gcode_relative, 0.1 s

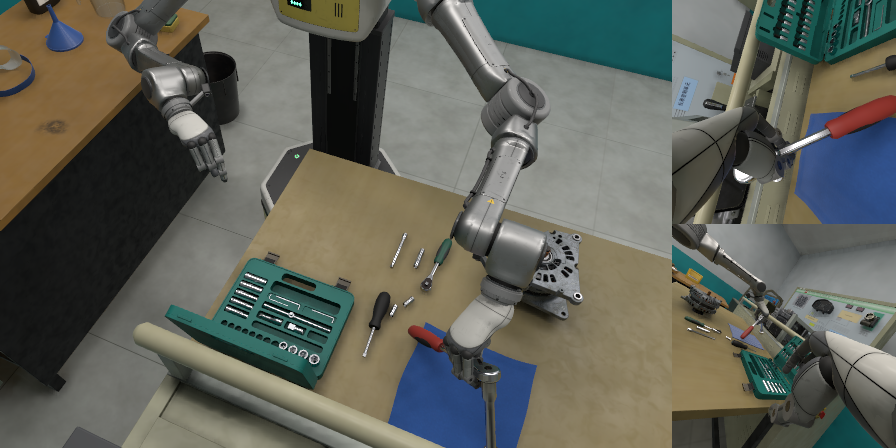R 585 -37 152, 29 47 -84, 49 68 55, 33, tips 13 17 134, 16 85 135, 7 47 80, -11 43 71. L 803 588 138, 27 38 -89, -82 57 0, 0, tips 19 -51 131, 25 -58 136, 6 -52 132, -11 -57 131. Camera 1195 484 993, -55 -22 -80, -38 92 1

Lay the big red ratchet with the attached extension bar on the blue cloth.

T1 G91 G1 X0.0 Y0.0 Z0.0 A0.0 B0.0 C0.0 S32.8
T2 G91 G1 X-2.2 Y-0.8 Z-3.8
T2 M100 (thumb) 1.0 0.0 0.0
